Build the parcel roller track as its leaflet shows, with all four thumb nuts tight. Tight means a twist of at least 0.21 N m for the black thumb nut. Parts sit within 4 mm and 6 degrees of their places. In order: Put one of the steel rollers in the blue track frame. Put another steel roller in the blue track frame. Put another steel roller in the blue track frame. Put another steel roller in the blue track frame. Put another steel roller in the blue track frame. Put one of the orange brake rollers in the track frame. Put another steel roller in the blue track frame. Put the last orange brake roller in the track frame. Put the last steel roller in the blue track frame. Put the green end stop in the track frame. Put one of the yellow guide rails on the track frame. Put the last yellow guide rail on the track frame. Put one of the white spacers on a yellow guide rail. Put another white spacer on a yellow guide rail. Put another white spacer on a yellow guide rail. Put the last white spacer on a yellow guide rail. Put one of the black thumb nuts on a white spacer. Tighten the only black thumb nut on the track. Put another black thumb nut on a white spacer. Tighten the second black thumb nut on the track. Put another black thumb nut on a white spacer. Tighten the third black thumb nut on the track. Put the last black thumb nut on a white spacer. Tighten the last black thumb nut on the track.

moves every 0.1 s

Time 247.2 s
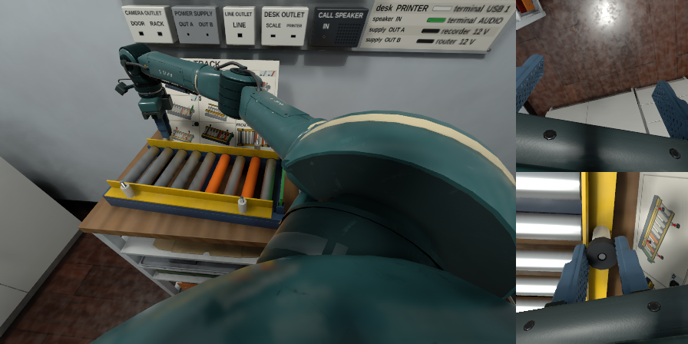C545 R424589385500600500488500599027e490542348 L368552216500600500443500418110e409492154 E444545

R501500500500555500500
R501500500500555500500
R501500499500556500500
R501500499500556500500
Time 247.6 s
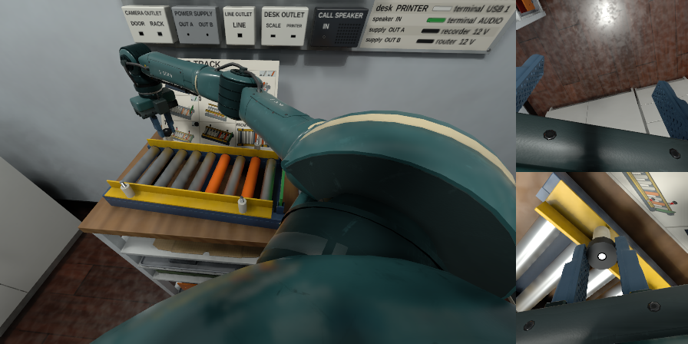C545 R424589385500600500573500568027e490542348 L368552216500600500443500418110e409492154 E444545

R501500499500555500500
R501500499500555500500
R501500499500555500500
R501500499500556500500
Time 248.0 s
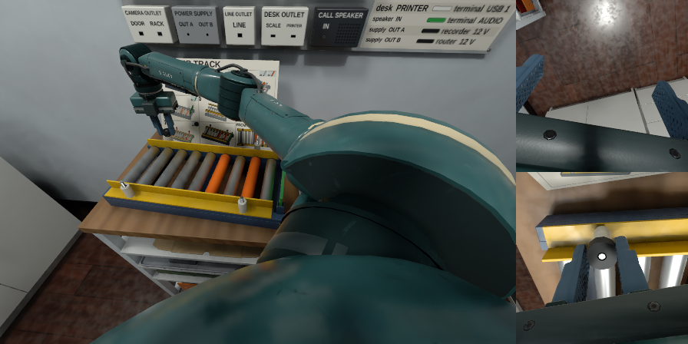C545 R425589385500600500600500502027e489543348 L368552216500600500443500418110e409492154 E444545

R501500499500555500500
R501500499500555500500
R501500499500555500500
R501500499500555500500
